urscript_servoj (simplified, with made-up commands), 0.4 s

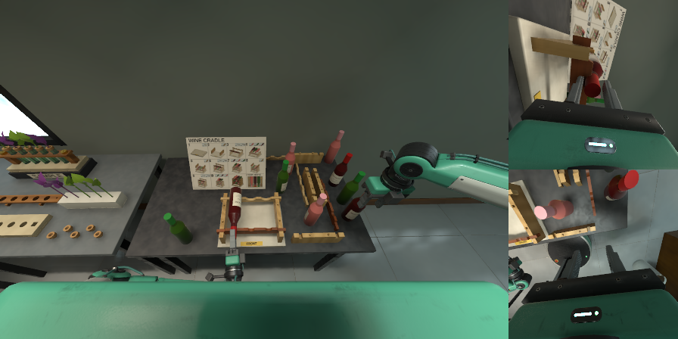R joints 82 82 -93 128 82 -82 -133, 410 -388 323, 0 0 -100, 1 -100 0, 49. L joints 18 27 -97 99 -73 -97 19, 384 86 116, 100 10 1, -1 0 100, 38. Torso joints 800. Base. Head 0 49. Camera 129 -3 827, 65 0 -76, 0 -100 0
right: servoj([1.4293, 1.4230, -1.6293, 2.2410, 1.4336, -1.4297, -2.3191])
right: rq_move(142)
left: servoj([0.3058, 0.4664, -1.6883, 1.7300, -1.2824, -1.6864, 0.3304])
left: rq_move(167)
set_torso([0.800])
set_base([0.000, 0.000, 0.0000])
set_head([-0.0008, 0.8602])

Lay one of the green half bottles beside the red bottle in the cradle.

right: servoj([1.4639, 1.1767, -1.6741, 2.0998, 1.4297, -1.4117, -1.9497])
left: servoj([0.3026, 0.4663, -1.6914, 1.7307, -1.2913, -1.6926, 0.3289])
left: rq_move(168)
set_torso([0.799])
set_base([0.000, 0.000, -0.0004])
set_head([0.0014, 0.8624])
